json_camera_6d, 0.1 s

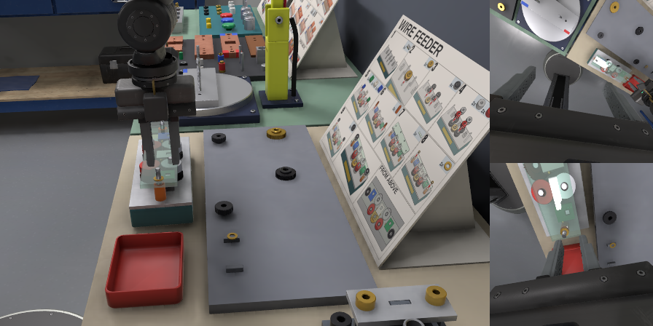R -126 -10 832, 3 88 47, 99 -7 9, 26. L -174 -470 1016, 2 88 47, 38 43 -82, 110. Camera 504, -2 -88 -47
{"right": {"position": [-0.126, -0.010, 0.832], "rotation": [-0.110, -0.461, 0.881, 0.994, -0.073, 0.086], "gripper": 0.026}, "left": {"position": [-0.174, -0.470, 1.016], "rotation": [0.925, -0.191, 0.328, 0.379, 0.428, -0.820], "gripper": 0.110}}

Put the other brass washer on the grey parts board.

{"right": {"position": [-0.136, 0.004, 0.846], "rotation": [-0.110, -0.461, 0.880, 0.994, -0.070, 0.088], "gripper": 0.026}, "left": {"position": [-0.174, -0.470, 1.016], "rotation": [0.925, -0.191, 0.328, 0.379, 0.428, -0.820], "gripper": 0.110}}
